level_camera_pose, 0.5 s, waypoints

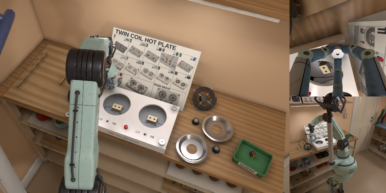R -134 955 772, 0 100 1, 92 0 40, 21, tips 0 -19 146, 16 9 146, -16 10 146. Base. Camera 1030, 4 80 60, 100 -5 0
R467739443500600501592500540021t500500500i500500500m500500500 B500500500

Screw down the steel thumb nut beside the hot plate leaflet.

R467739443500600501573500432007t500514493i483491490m515488490
